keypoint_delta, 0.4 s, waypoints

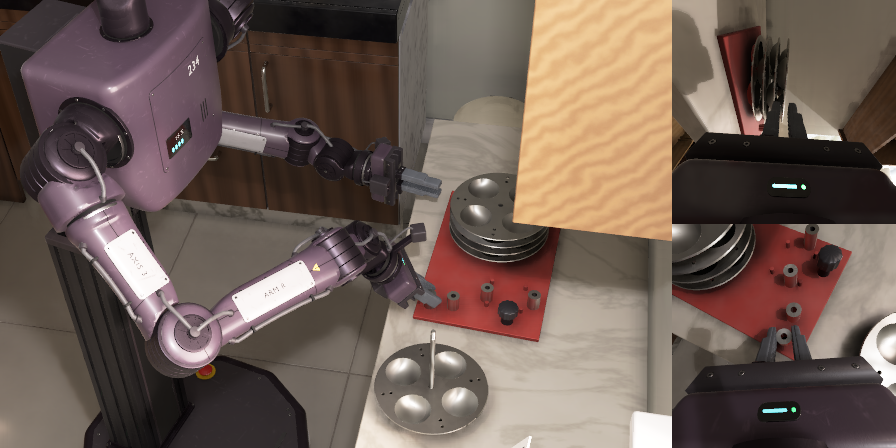R 109 1352 1237, 62 77 17, 27 0 -96, 21. L 131 1309 1468, 90 0 -44, 0 -100 0, 11. Base. Camera 1387, -3 69 72, 100 4 0

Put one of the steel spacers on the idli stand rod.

R498363478513497476501497494 L500500500 B500500500
